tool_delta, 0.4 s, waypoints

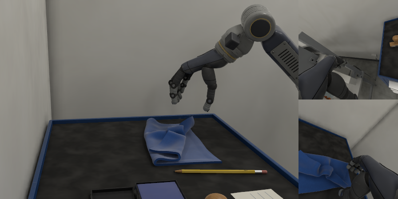R 102 218 899, -13 99 5, -91 -14 40, 63, tips 15 8 124, 21 85 126, 4 86 125, -13 86 121, -27 88 109. L 372 87 380, 0 100 0, 57 0 82, 96, tips 15 12 123, 21 -106 124, 4 -106 125, -13 -107 122, -28 -104 102. Camera 301, 0 23 97, 100 -1 0

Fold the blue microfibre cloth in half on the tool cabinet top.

R479500518515499520499t500500500i500501500m500500500r500500501l500500500 L500500500500500500500
